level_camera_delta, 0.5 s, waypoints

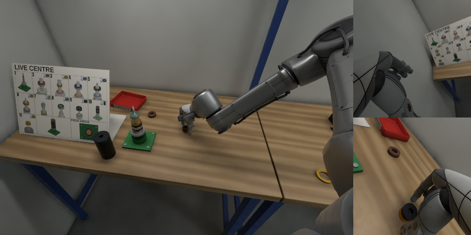R 42 532 533, 0 100 0, -34 0 94, 32, tips 13 18 134, 16 84 135, 7 47 80, -11 43 71. L -630 58 117, 0 100 0, 34 0 -94, 104, tips 9 10 133, 25 -112 135, 7 -113 135, -11 -113 131. Base. Head -20 41. Camera 558, 0 66 75, 100 0 0

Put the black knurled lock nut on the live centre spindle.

R500500500500500500501t500499500i500500500m500500500r500500499 B500500500
